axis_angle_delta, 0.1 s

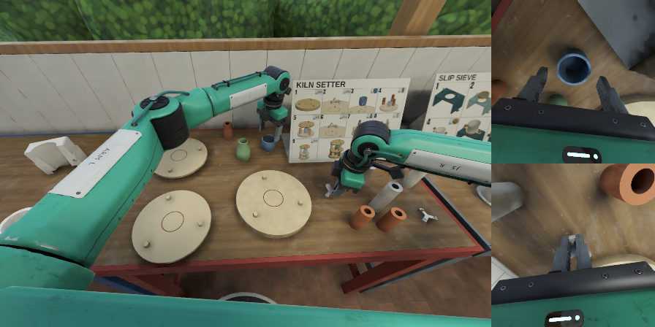R 482 -268 869, 0 0 -100, -96 27 0, 9. L 730 -59 901, 0 0 -100, -74 -67 0, 76. Base. Camera 135 1 1349, 68 4 -73, 6 -100 0

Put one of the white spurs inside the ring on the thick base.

right position: -0.2 5.3 1.6; rotation: 0.01 0.01 1.00 10.0; gripper: 0.0
left position: 0.1 0.0 0.0
base: 0.0 0.0 0.0
